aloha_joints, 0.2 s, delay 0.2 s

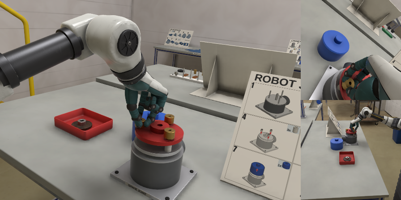R joints 25 64 84 65 -72 -6, 492 -588 150, 1 0 -100, 100 0 1, 1, tips 11 40 122, 29 55 124, 2 55 123, -10 43 56, -22 42 51. Torso joints 337. Base. Camera 81 -902 387, 77 54 -33, 60 -80 8
[0.439, 1.110, 1.458, 1.134, -1.264, -0.103, 0.01, 0.011, 0.040, 0.122, 0.029, 0.055, 0.124, 0.002, 0.055, 0.123, -0.010, 0.043, 0.056, -0.022, 0.042, 0.051, 0.337, 0.000, 0.000, 0.000]

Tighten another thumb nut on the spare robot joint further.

[0.445, 1.102, 1.456, 1.121, -1.271, -0.102, 0.00, 0.020, 0.074, 0.103, 0.021, 0.039, 0.117, 0.005, 0.040, 0.114, -0.010, 0.043, 0.056, -0.022, 0.042, 0.051, 0.337, 0.000, 0.000, 0.000]
